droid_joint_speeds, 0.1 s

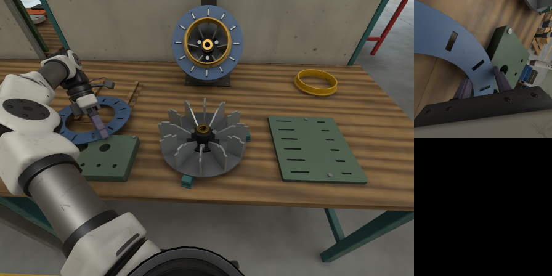R joints -39 107 126 49 40 109 63, 768 182 31, -53 -21 -83, -73 -38 56, 46. Torso joints 549. Base. Camera 247 -20 500, 66 -18 -73, -26 -97 0

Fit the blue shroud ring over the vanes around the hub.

[0.00, 0.03, -0.01, 0.00, -0.01, 0.03, -0.01, 0.67, 0.000, 0.000, 0.000, 0.00]
